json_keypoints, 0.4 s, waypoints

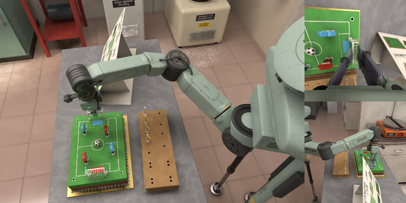R 805 -23 128, 7 -19 -98, 32 -93 20, 15. Base. Camera 461 481 907, 12 -60 -79, -98 -20 0
{"arm": {"points": [796.9, -0.2, 245.2, 799.4, -6.7, 124.1, 810.5, -39.1, 131.2]}, "base": [0.0, 0.0, 0.000]}

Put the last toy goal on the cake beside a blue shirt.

{"arm": {"points": [797.0, -0.7, 234.3, 800.3, -9.8, 113.8, 809.8, -37.2, 119.8]}, "base": [0.1, -0.1, 0.000]}
